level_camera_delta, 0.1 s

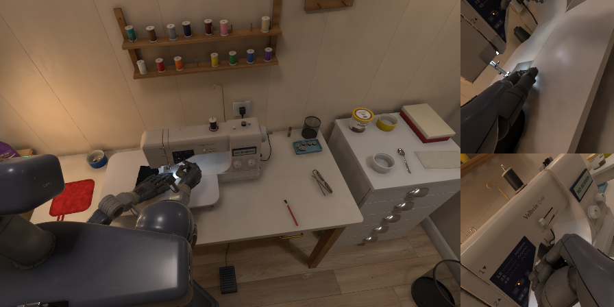R -217 820 639, -47 24 85, 88 0 48, 0, tips 21 44 80, 17 47 124, 6 43 75, -10 40 66, -23 39 60. L -360 969 562, 7 97 22, -52 23 -83, 31, tips 56 -104 74, 25 -144 96, 4 -156 99, -18 -146 97, -40 -122 86. Base. Camera 1749, -3 77 64, 100 4 0

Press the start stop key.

R500500501500500500500t500500500i500501501m500500501r500500500l500500500 L497513494493500504485t500500500i501502503m498512514r500502502l500501501 B500500500
